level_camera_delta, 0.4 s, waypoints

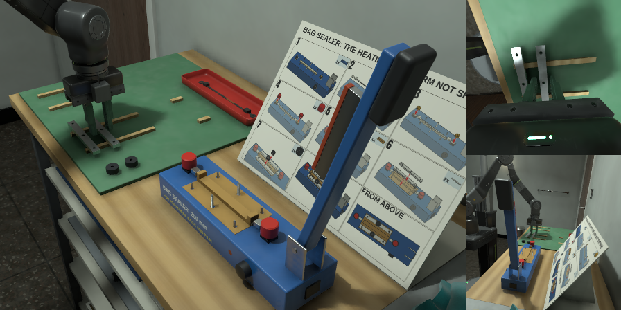R -279 540 919, 0 100 0, 81 0 59, 25. Base. Camera 571, 0 55 83, 100 -1 0

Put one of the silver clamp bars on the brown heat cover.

R501500500500500500475
